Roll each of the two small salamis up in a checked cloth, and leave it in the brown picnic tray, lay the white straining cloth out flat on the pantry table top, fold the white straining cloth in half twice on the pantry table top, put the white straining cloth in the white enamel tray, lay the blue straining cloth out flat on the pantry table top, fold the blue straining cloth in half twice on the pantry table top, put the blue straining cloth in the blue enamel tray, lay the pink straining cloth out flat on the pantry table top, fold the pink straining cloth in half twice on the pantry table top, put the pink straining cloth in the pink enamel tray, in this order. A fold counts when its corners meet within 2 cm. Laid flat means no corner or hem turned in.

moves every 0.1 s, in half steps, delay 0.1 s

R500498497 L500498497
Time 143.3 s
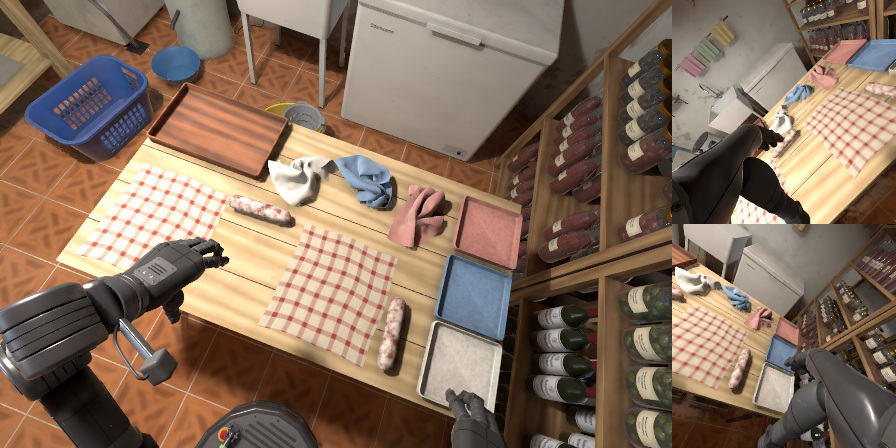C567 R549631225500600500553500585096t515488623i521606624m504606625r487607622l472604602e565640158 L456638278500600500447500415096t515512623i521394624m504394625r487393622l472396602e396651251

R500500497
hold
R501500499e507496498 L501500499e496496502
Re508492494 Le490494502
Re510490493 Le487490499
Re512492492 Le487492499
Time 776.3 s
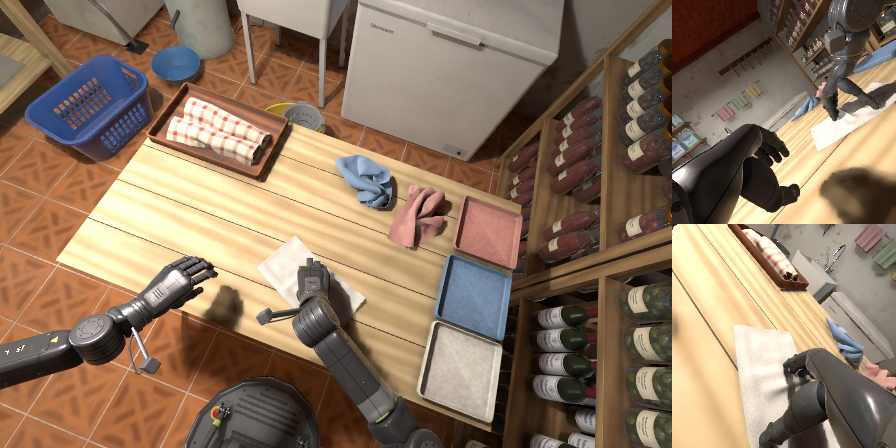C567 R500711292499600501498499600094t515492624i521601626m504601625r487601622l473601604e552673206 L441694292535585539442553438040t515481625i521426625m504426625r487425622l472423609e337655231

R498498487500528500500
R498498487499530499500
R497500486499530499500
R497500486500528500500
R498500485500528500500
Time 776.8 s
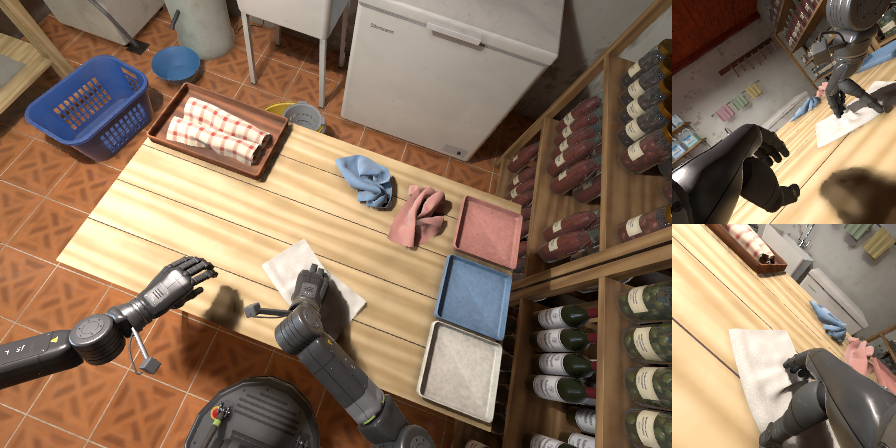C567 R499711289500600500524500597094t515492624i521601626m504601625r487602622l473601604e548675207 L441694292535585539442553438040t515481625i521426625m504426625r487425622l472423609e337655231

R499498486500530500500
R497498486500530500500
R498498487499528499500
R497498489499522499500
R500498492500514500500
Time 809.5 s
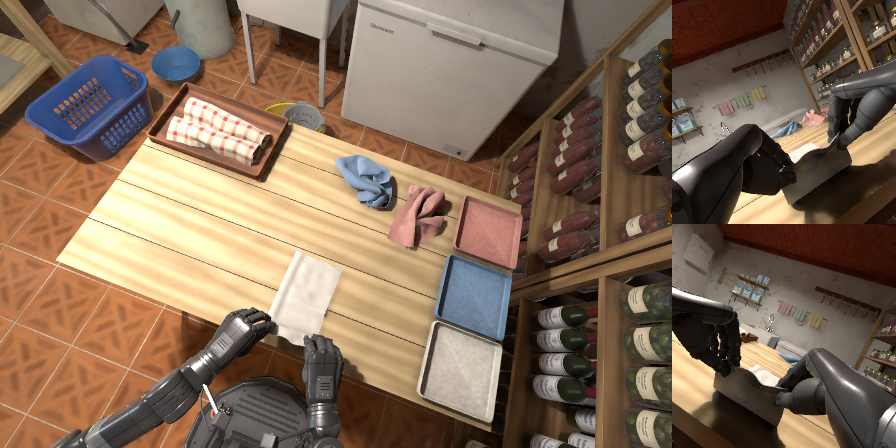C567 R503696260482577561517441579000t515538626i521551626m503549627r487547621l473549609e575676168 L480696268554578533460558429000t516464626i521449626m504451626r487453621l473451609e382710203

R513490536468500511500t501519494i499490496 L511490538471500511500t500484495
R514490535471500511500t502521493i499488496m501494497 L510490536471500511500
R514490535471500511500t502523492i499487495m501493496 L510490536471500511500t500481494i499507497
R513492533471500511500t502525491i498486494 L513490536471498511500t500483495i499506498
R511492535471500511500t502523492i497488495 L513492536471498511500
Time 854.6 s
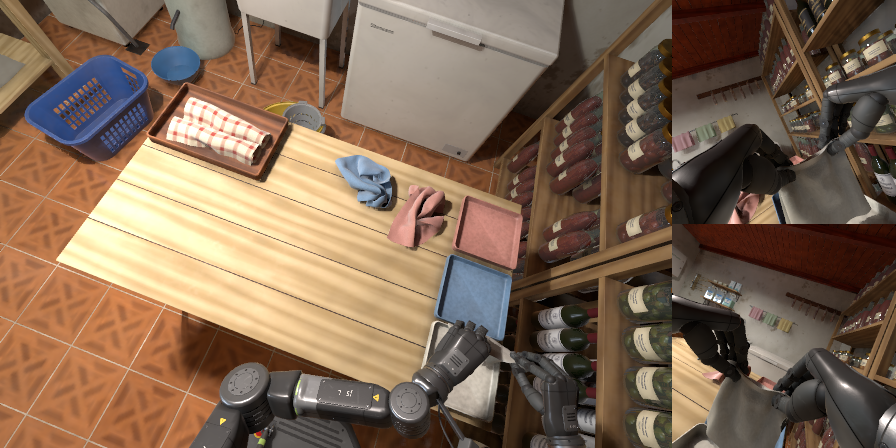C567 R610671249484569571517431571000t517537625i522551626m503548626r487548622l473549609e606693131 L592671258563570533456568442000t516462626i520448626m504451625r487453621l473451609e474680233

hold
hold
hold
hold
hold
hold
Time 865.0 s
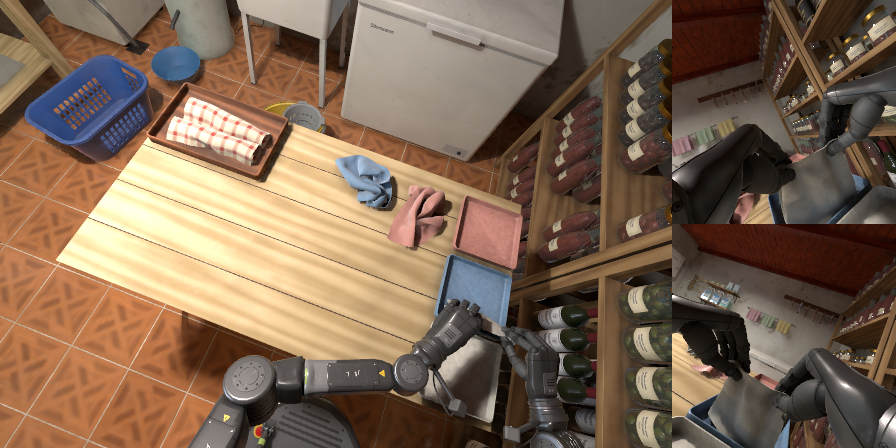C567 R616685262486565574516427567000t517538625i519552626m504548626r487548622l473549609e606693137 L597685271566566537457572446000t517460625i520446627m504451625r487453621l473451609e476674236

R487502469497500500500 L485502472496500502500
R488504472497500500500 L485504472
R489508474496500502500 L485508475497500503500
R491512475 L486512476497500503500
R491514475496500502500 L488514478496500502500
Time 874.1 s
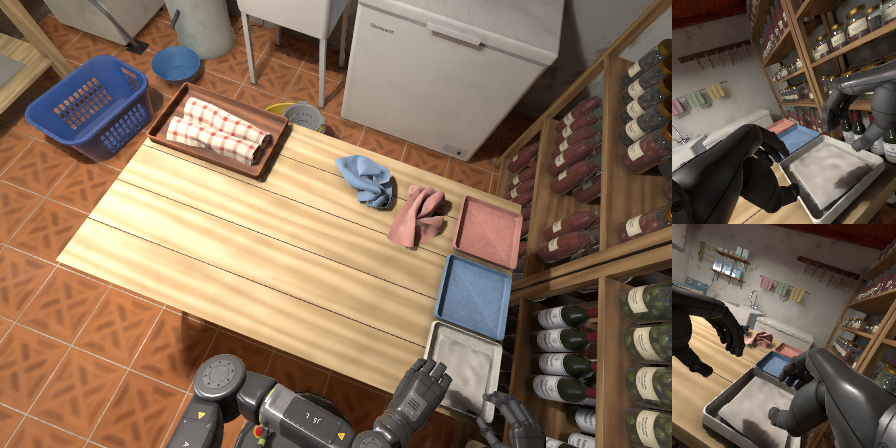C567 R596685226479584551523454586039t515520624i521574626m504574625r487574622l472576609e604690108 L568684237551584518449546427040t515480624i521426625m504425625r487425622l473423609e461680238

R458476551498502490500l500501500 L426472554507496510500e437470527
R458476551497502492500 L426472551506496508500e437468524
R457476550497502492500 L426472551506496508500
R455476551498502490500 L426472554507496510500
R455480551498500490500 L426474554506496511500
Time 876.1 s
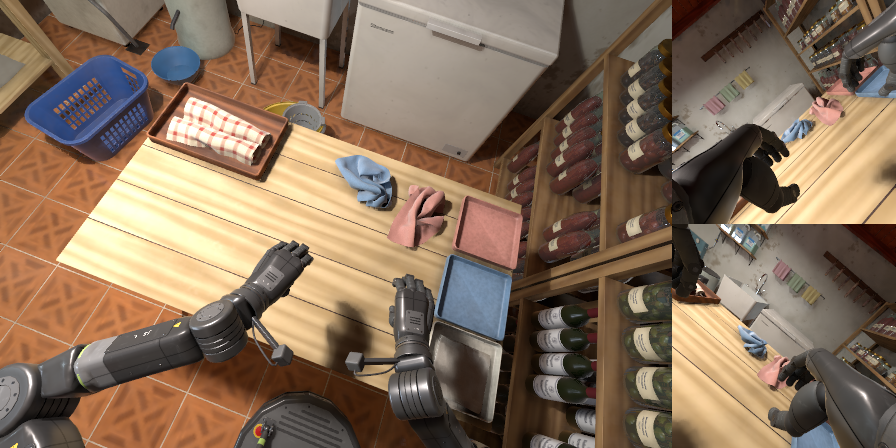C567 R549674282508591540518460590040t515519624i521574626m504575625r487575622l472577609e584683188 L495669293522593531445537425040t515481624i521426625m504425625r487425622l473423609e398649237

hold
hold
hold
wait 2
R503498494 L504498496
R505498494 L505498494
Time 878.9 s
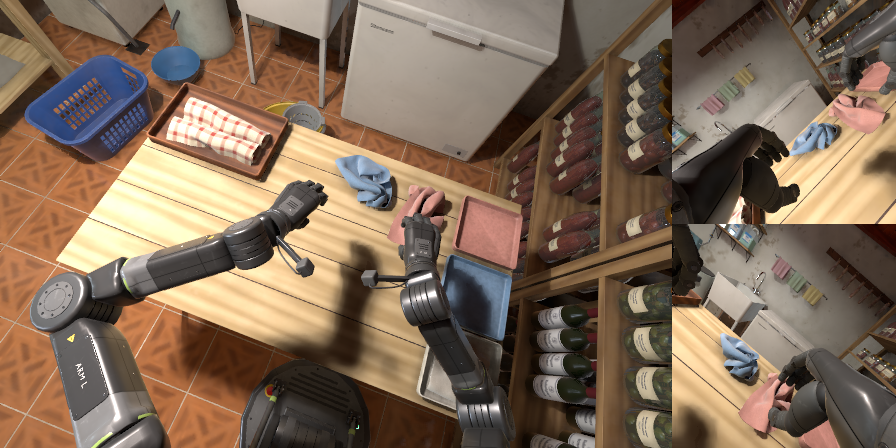C567 R557674317508591540517459590040t515519624i521574626m504575625r487575622l472577609e594681224 L503669329521593530446537425040t515481624i521426625m504425625r487425622l473423609e406649271

R501496493
hold
hold
B500500507
B500500522
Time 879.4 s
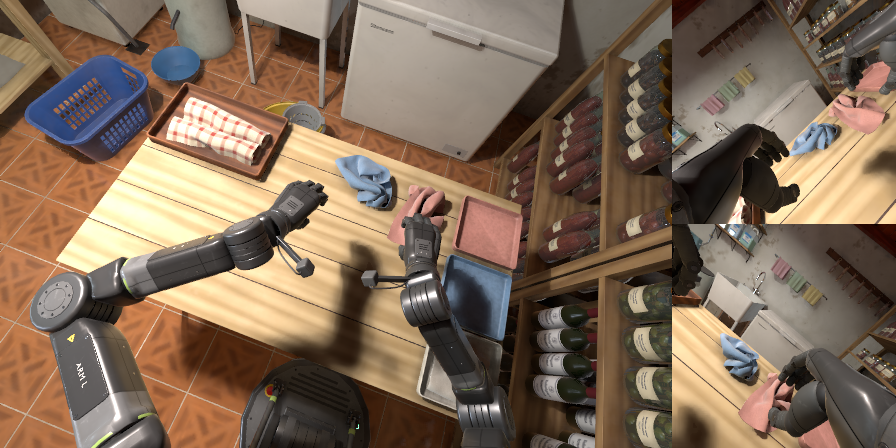C567 R557674316508591540518459590040t515519624i521574626m504575625r487575622l472577609e594681224 L503669328521593531446537425040t515481624i521426625m504425625r487425622l473423609e406649271

B501500540
B501500554
B501500560
B500500560
B500501552
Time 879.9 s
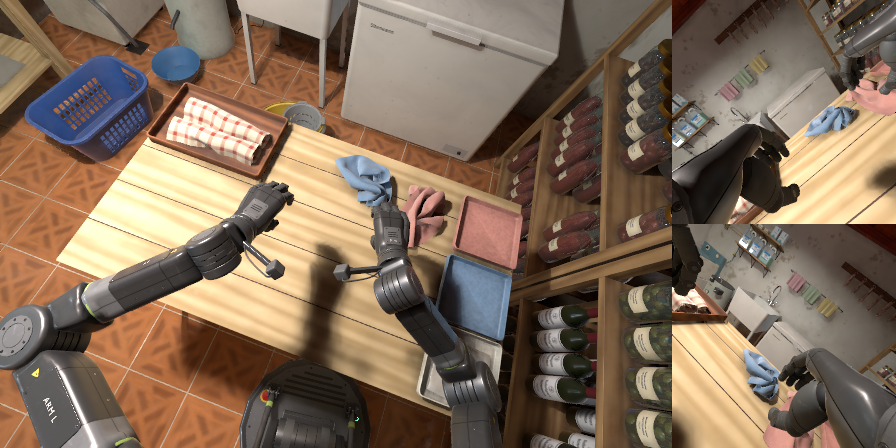C567 R537674323502591541504459591040t515519624i521574626m504575625r487575622l472577609e587681237 L482669327516593533457537417040t515481624i521426625m504425625r487425622l473423609e394648256

B501501537
B501500518
hold
hold
hold
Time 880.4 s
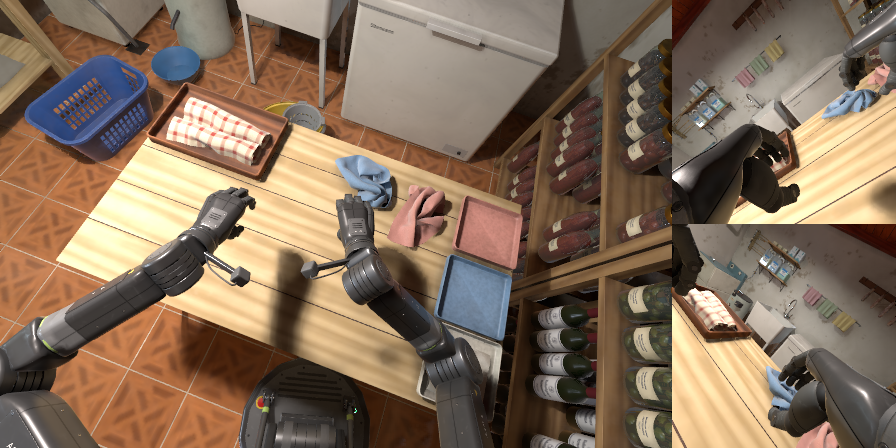C567 R521674326497591541493459591040t515519624i521574626m504575625r487575622l472577609e580681246 L465669323512593535467537413040t515481624i521426625m504425625r487425622l473423609e386649243

hold
hold
hold
hold
hold
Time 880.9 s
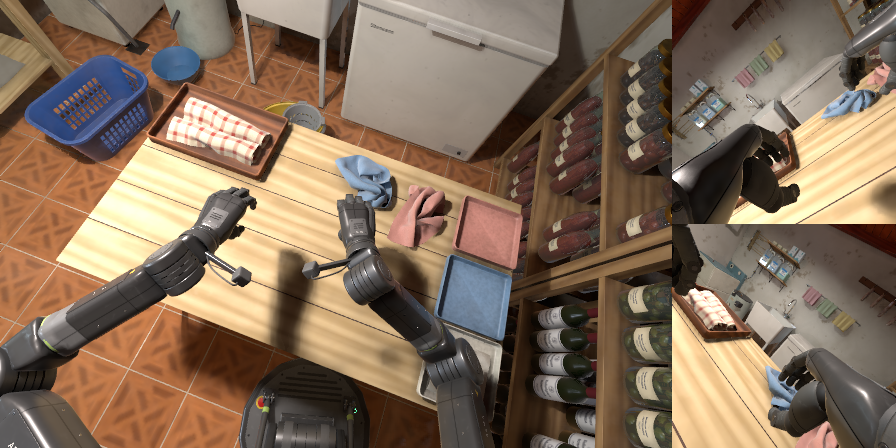C567 R521674326497591541494459591040t515519624i521574626m504575625r487575622l472577609e580681246 L466669323512593535467537413040t515481624i521426625m504425625r487425622l473423609e386648243

R516500506503498500500t500504500i500496500m500496500r500496500l500496500
R530502514506494503500t500506499i500495499m500498499
R546506524509492502500t500502500i500497500m500498500r500498500l500498500
R555508529510490504500t500504500i500497500m500499500r500499500l500499500
R561508532511490502500t501510499i500494499m500497500
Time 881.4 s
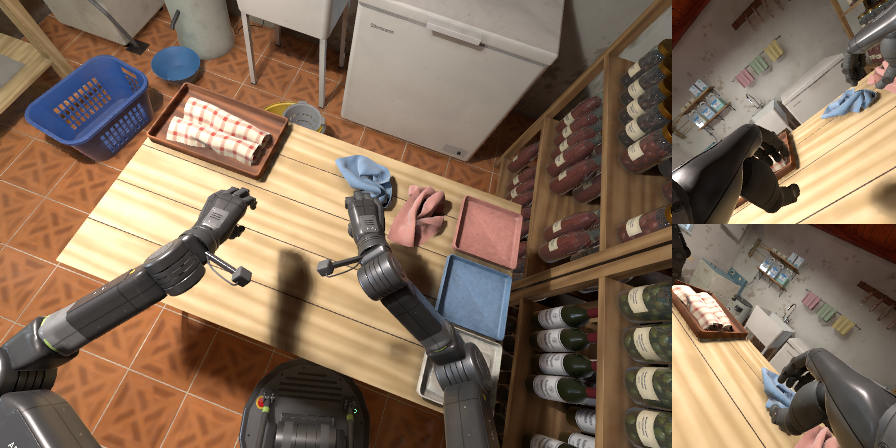C567 R527675330495590544490455589033t515523624i521570625m504572625r487571622l472574609e585682244 L466669323512593535467537413040t515481624i521426625m504425625r487425622l473423609e387649243

R559506533511488502500t500501500i500499500m500499500
R558506532511488502500t500497500i500503500m500499500
R558508532511490502500
R559508533511490502500
R559506533513490504500
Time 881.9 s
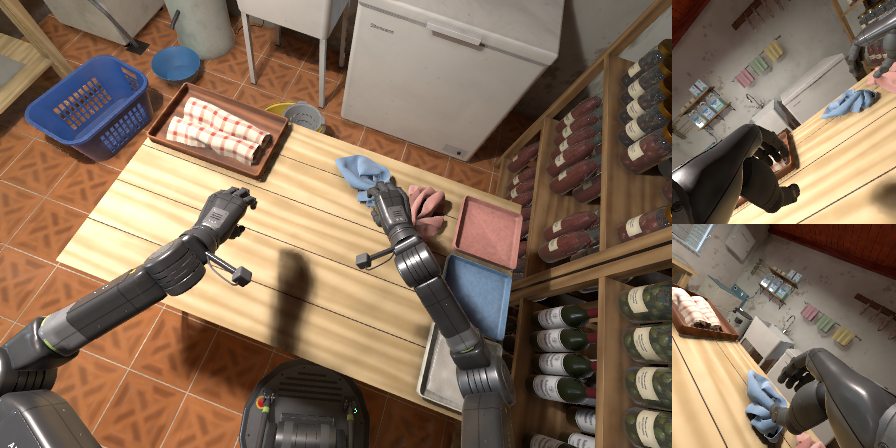C567 R542677339488585552483447583031t515524624i521570625m504570625r487571622l472573609e597682238 L466669323512593535467537413040t515481624i521426625m504425625r487425622l473423609e386648243

R561506534513488504500
R559508533510488504500
R561506534510490504500
R557506533511490502500
R552510535511490502500
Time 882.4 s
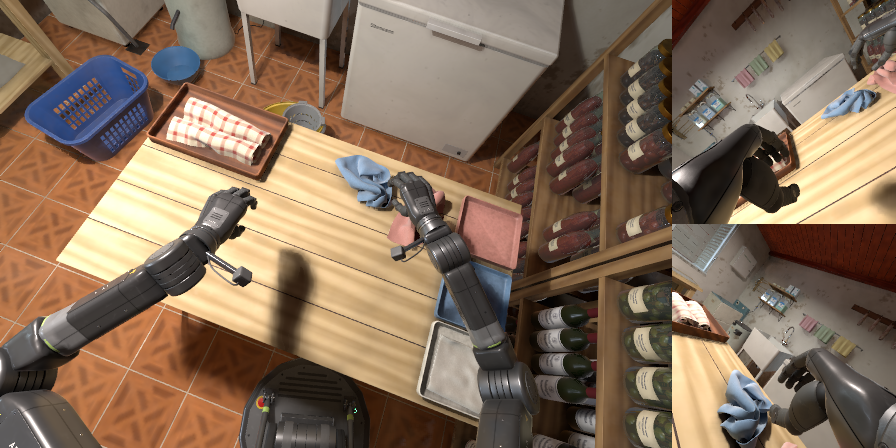C567 R557680349481579558476439576032t515523624i521571625m504570625r487571622l472573609e606677235 L466669323512593535467537413040t515481624i521426625m504425625r487425622l473423609e386648243

R544516535511490502500
R525530534
R507540534
R489550533
R484550532e474482531
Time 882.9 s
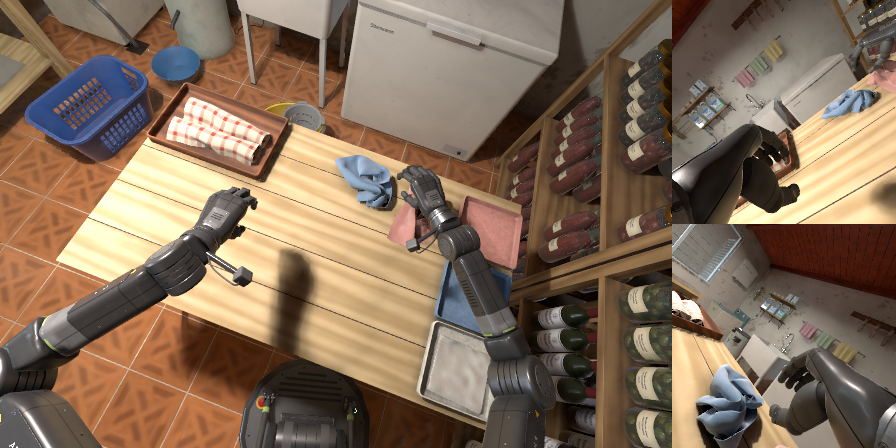C567 R563687358476575561473434570032t515523624i521571625m504570625r487571622l472573609e609670238 L466669323512593535467537413040t515481624i521426625m504425625r487425622l473423609e386649243

R488542525e480478528
R495526517e487480520
R499512507e492492512
Re497496506
hold
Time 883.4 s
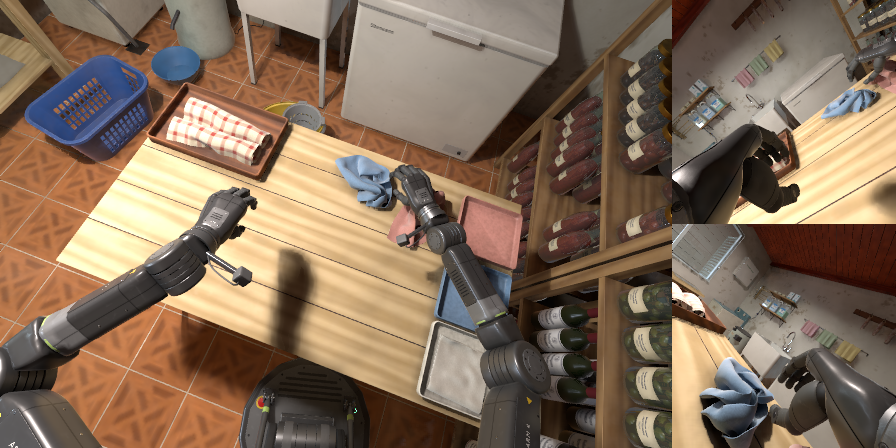C567 R561695364477575562473434570032t515523624i521571625m504570625r487571622l472573609e605666244 L466669323512593535467537413040t515481624i521426625m504425625r487425622l473423609e386648243

hold
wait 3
R497498497
hold
R498498496
hold
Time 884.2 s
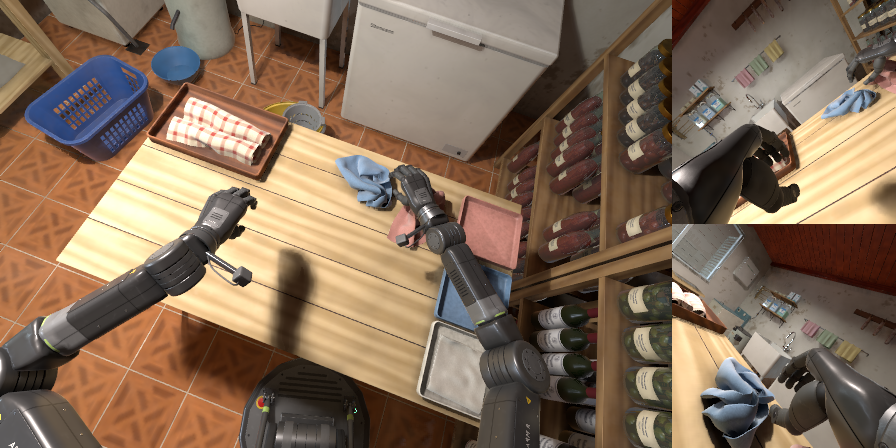C567 R561695364477575561473434570032t515523624i521571625m504570625r487571622l472573609e604666244 L466669323512593535467537413040t515481624i521426625m504425625r487425622l473423609e386649243

hold
hold
R499502501
R496508507e488496510
R493514513e475506512
R494518516e465520511
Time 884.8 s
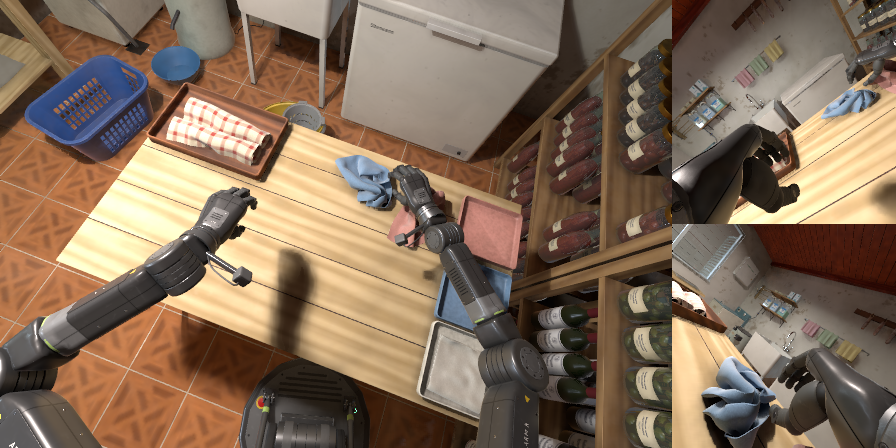C567 R561697365477575561473434570032t515523624i521571625m504570625r487571622l472573609e603666245 L466669323512593535467537413040t515481624i521426625m504425625r487425622l473423609e386649243

R494520516e455530510
R494522516
R494520516
R494520516
R495516512
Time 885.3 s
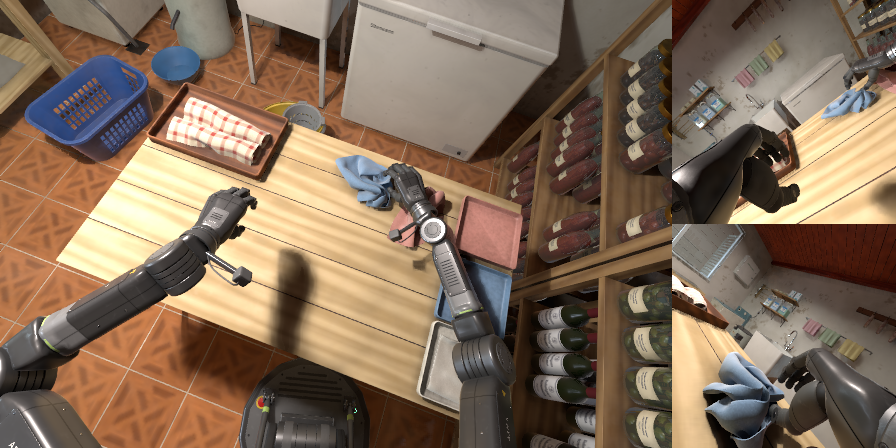C567 R559702369476575561473434570032t515523624i521571625m504570625r487571622l472573609e592672247 L466669323512593535467537413040t515481624i521426625m504425625r487425622l473423609e386648243

R496510507
R500504503
hold
hold
hold
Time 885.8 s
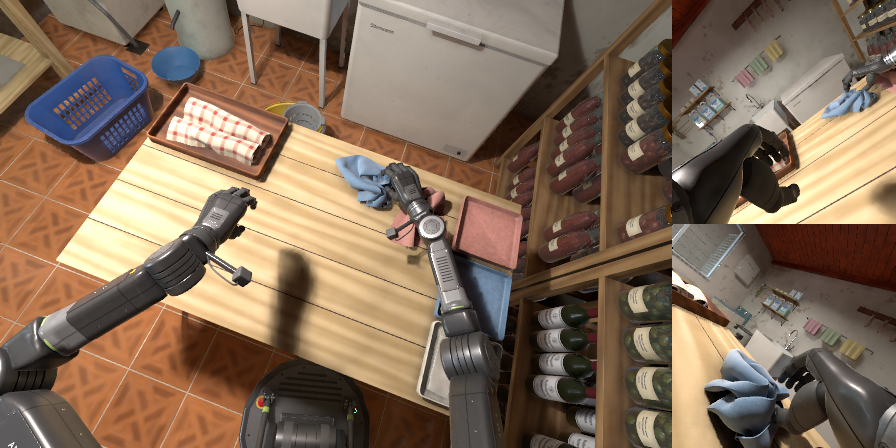C567 R558705371476575561473434570032t515523624i521571625m504570625r487571622l472573609e586674249 L466669323512593535467537413040t515481624i521426625m504425625r487425622l473423609e386648243

hold
hold
R503496497
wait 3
Rt500504500i500495500m500495500r500495500l500494500
hold
Ri500495500m500495500r500495500l500495500
Rt500503500i500495500m500495500r500495500l500495500
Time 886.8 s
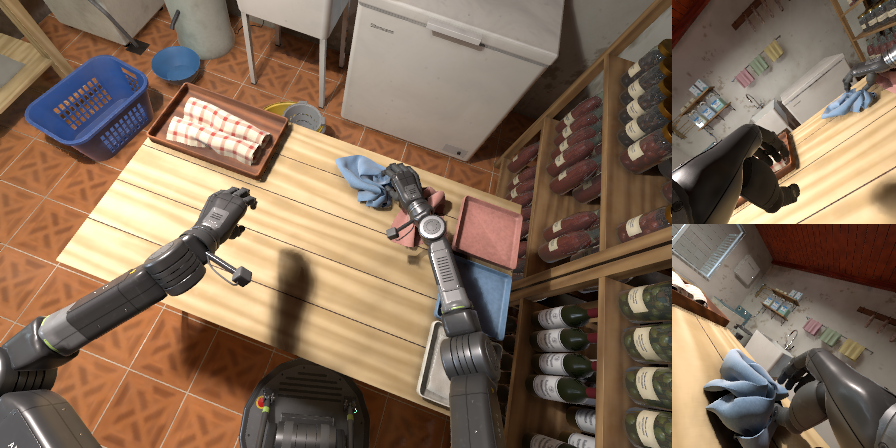C567 R558704371477575561473434570026t515526624i521567625m504567625r487567622l472569609e586674249 L466669323512593535467537413040t515481624i521426625m504425625r487425622l473423609e386648243

Rt500503500i500495500m500495500r500495500l500495500
Ri500494500m500495500r500495500l500495500
Rt500503500i500494500m500495500r500495500l500495500
Rt500503500i500494500m500495500r500495500l500495500
Rt500504500i500494500m500495500r500494500l500495500
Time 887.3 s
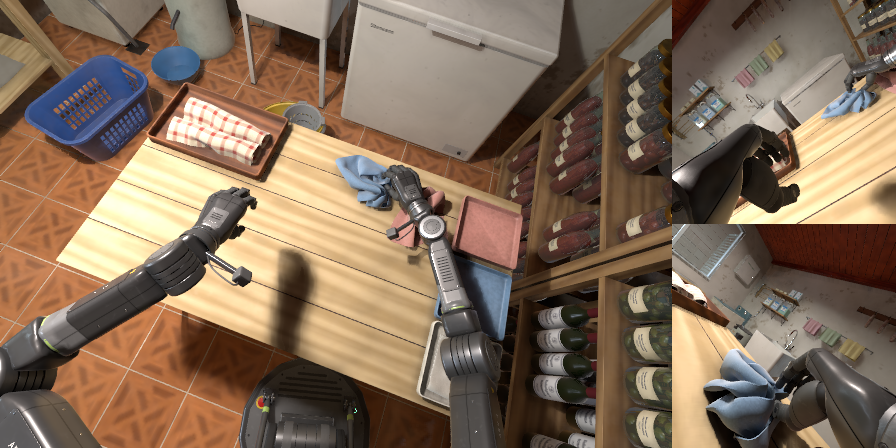C567 R558704371477575561473434570015t515530624i521559626m504559625r487560622l472562609e586674249 L466669323512593535467537413040t515481624i521426625m504425625r487425622l473423609e386648243

Rt499504500i500494500m500495500r500494500l500495500
Rt499504501i500494500m500495500r500494500l500495500
Rt500504500i500494499m500495500r500494500l500495500
Rt500505500i500494498m500495500r501494500l500495500
Rt500506500m500495500l500495500
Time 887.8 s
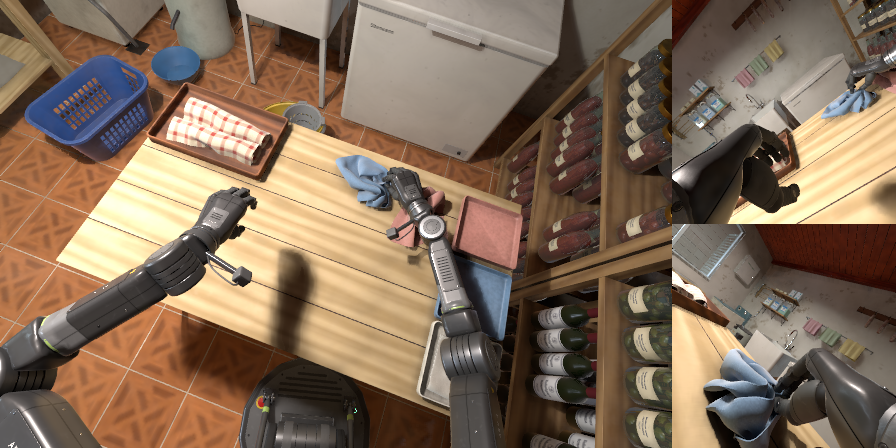C567 R558705371477575561473434570002t515535625i521552626m504552626r487552622l472555609e586674249 L466669323512593535467537413040t515481624i521426625m504425625r487425622l473423609e386648243

Rt500506500
Rt500507499
Rt501507499i499499500
Rt502513496i499495498m501496498
Rt503521492i498490496m501493496
Rt503527488i498486494m501491495
Rt503526489
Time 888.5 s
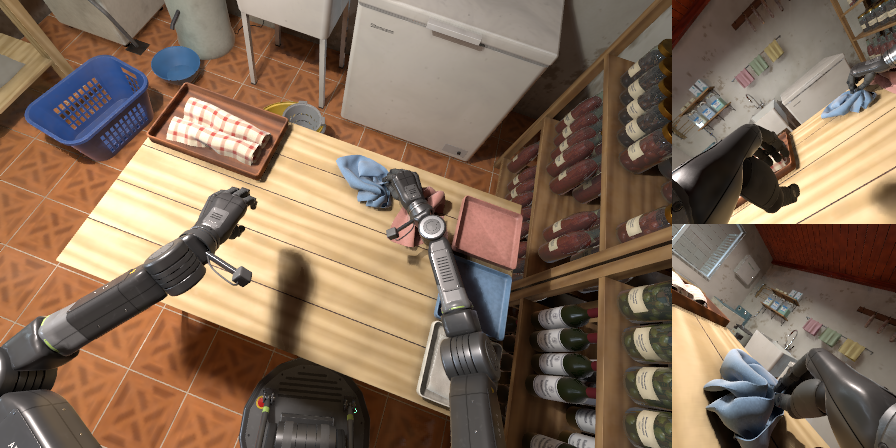C567 R558705371477575561473434570000t514540625i521551626m504548626r488547622l472549609e586674249 L466669323512593535467537413040t515481624i521426625m504425625r487425622l473423609e386648243

hold
Rm501492496
hold
R499488499 L500496497499500499500t500497500i500501500r501502499l499502500
R494474497499502499500 L497496494495502493500t501492499i500503500m500501500
R490462499 L494494495494502489500t500497500i500501500m500500501r500502500l500502500
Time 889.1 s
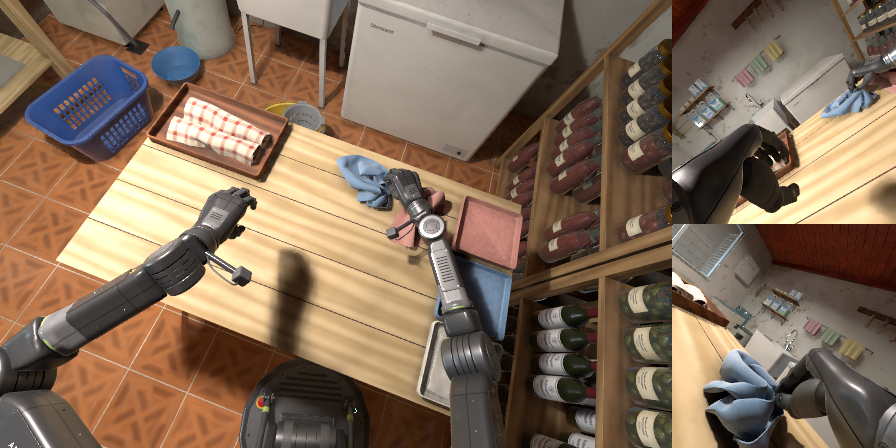C567 R558703371477575561473434571000t513540625i518551626m504548626r488547622l472549609e586674249 L466669323513593534467537413039t515479624i521426625m504425625r488426622l473424609e386648243

R487458496497502500500 L491496495495502487500t500494499i500503500m500502500
R487456496 L493496496495502487500t500503500i500501500
R488456495497502500500 L491496495492502488500i499500500
R484456494496502499500 L491496495491502486500i500499500
R484452494 L491496495492502485500
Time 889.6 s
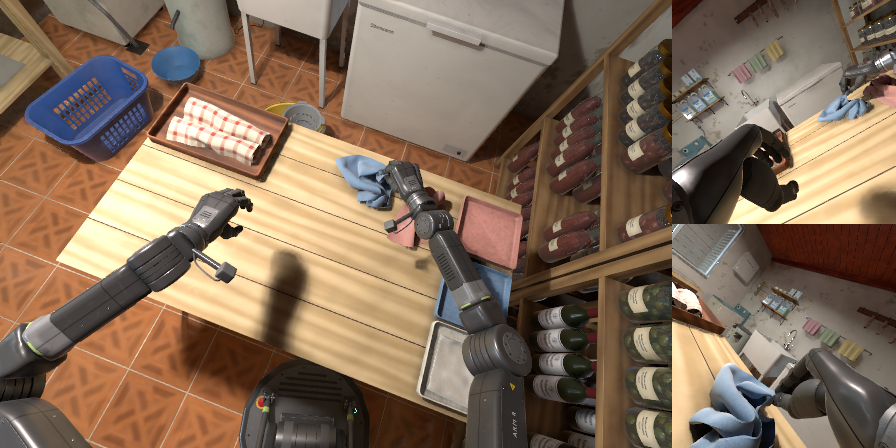C567 R554694371479577560473436572000t513540625i518551626m504548626r488547622l472549609e595663251 L464668322524593528469535411035t515477624i521428625m504427625r487427622l473425609e384648239

R486450495494502500500 L493496493492502485500
R484442496496502499500 L491494492491500483500
R480436495496504499500 L491494489489498479500
R481438494496504499500 L491496489489496476500
R483438492496504499500 L491496489489494476500
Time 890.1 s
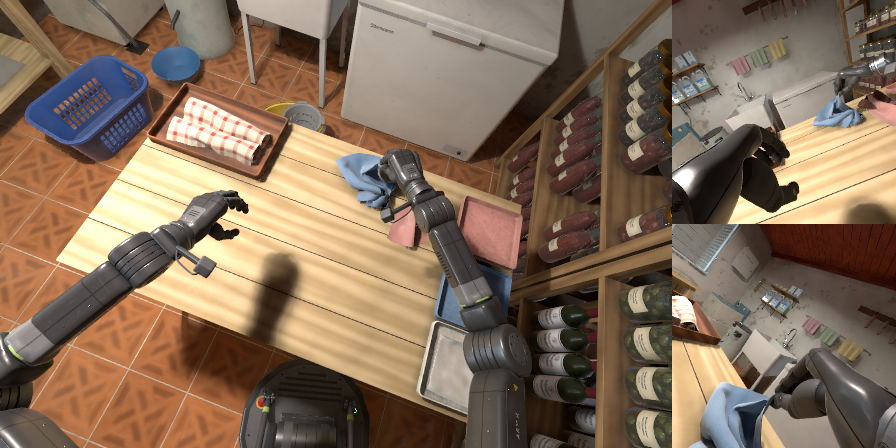C567 R550680371481580557475439576000t513540625i518551626m504548626r488547622l472549609e594662252 L462667320539590521475532409036t515478624i521428625m504427625r487427622l473425609e381647235

R483436492496504499500 L492498488489494476500
R483438492496504499500 L492496488489494476500
R484436494496502499500 L491498486489494476500
R484436494496502499500 L491496486491492478500
R483436492496504499500 L492498488491492478500
